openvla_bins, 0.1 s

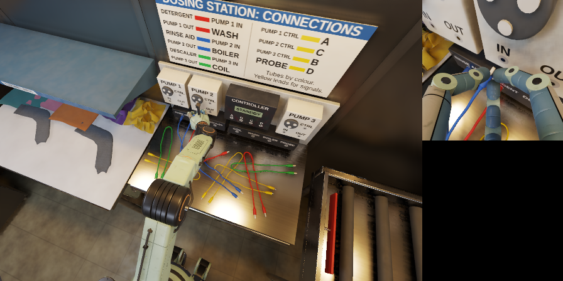R -76 -137 1015, -23 -50 83, 88 26 40, 6, tips 0 -12 146, 9 5 144, -9 6 145. Base. Camera 1909, -2 -48 -88

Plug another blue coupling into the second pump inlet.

128 127 129 128 128 128 15 128 127 129 130 130 130 125 129 130 128 128 128
